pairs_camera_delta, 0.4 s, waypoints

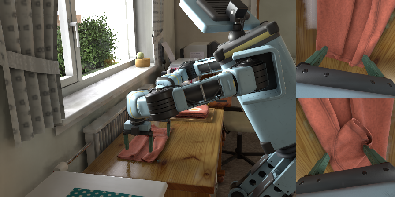R 53 183 1561, 4 97 25, -96 -3 26, 97. L -41 222 1329, 4 97 25, 96 3 -29, 100. Base. Camera 586, -5 -97 -25

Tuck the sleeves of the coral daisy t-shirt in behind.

R: position x=+0 y=+3 z=+1 rotation rx=-0.1 ry=+0.1 rz=-0.6 grip=+1 | L: position x=+1 y=+22 z=+11 rotation rx=+0.1 ry=+0.0 rz=+0.1 | base forward=+0 left=+0 turn_left=+0.0
